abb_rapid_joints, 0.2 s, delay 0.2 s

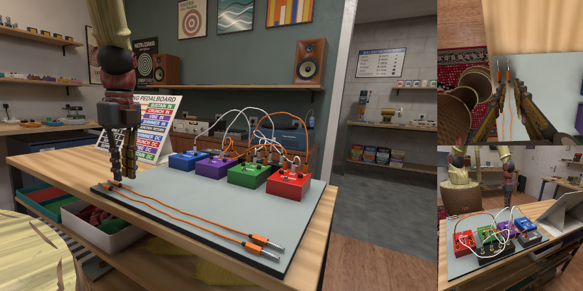R joints -37 35 -5 123 0 27 125, 433 306 60, 0 0 -100, 100 4 0, 19. Torso joints 256. Camera 120 -207 253, 81 55 -20, 57 -82 4
MoveAbsJ [-37.1,34.9,-5.2,123.1,-0.1,27.0,125.0], vmax, fine, tool0;
g_MoveTo 18.9;
Set_torso [255.7];

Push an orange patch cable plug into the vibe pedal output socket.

MoveAbsJ [-38.2,36.9,-4.4,121.7,0.0,25.7,125.1], vmax, fine, tool0;
